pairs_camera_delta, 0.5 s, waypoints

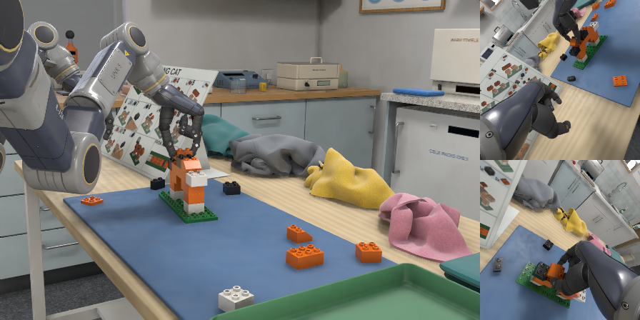R -116 -21 1102, -1 98 19, 92 -7 38, 15, tips 15 26 124, 15 68 126, 7 45 63, -10 42 56, -22 41 51. L -334 -59 1237, -1 98 21, -100 -1 0, 25, tips 15 -19 124, 15 -75 125, 6 -44 74, -10 -40 66, -21 -39 59. Base. Camera 338, 2 -98 -22

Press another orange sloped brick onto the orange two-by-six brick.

R: position x=-2 y=+2 z=-8 rotation rx=+1.2 ry=-0.7 rz=-0.7 grip=-15 thumb thumb_x=+0 thumb_y=+9 thumb_z=-2 index index_x=+1 index_y=-11 index_z=-3 middle middle_x=+0 middle_y=+0 middle_z=+0 ring ring_x=+0 ring_y=-1 ring_z=+1 little little_x=+1 little_y=-1 little_z=+1 | L: position x=+0 y=+0 z=+0 grip=-1 thumb thumb_x=+1 thumb_y=+0 thumb_z=+0 index index_x=+0 index_y=+0 index_z=+0 middle middle_x=+0 middle_y=+0 middle_z=+0 ring ring_x=+0 ring_y=+0 ring_z=+0 little little_x=+0 little_y=+0 little_z=+0 | base forward=+0 left=+0 turn_left=+0.0
